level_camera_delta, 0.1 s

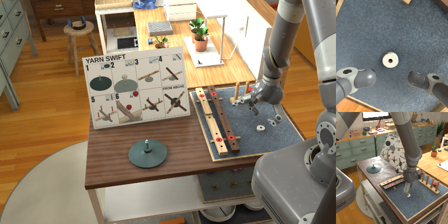R 348 815 936, -1 100 1, -63 -1 77, 44, tips 0 -35 158, 30 125 157, 0 32 160, -30 125 157. Base. Camera 885, -2 64 77, 100 4 0

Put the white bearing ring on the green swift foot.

R500505500500500500500t500500501i500500500m500500500r500500500 B500500500
